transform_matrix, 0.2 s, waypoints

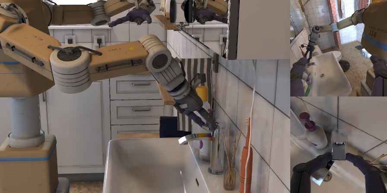R 594 -308 1045, 55 33 -77, 51 -86 0, 24, tips 0 -21 146, 0 20 146. L 385 141 1304, -29 -94 -19, -95 31 -10, 126, tips 0 75 146, 0 -74 147. Camera 363 -1427 1426, 5 97 -25, 100 -5 0
right matrix: 0.664 0.509 0.548 0.594 0.390 -0.861 0.327 -0.308 0.638 -0.003 -0.770 1.045; gripper: 0.024; thumb: 0.000 -0.021 0.146; index: 0.000 0.020 0.146
left matrix: -0.154 -0.945 -0.288 0.385 -0.148 0.310 -0.939 0.141 0.977 -0.102 -0.188 1.304; gripper: 0.126; thumb: 0.000 0.075 0.146; index: 0.000 -0.074 0.147

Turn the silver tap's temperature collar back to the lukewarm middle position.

right matrix: 0.712 0.384 0.588 0.590 0.294 -0.923 0.248 -0.302 0.638 -0.004 -0.770 1.044; gripper: 0.010; thumb: 0.000 -0.009 0.142; index: 0.000 0.001 0.139
left matrix: -0.154 -0.945 -0.288 0.385 -0.148 0.310 -0.939 0.141 0.977 -0.102 -0.187 1.304
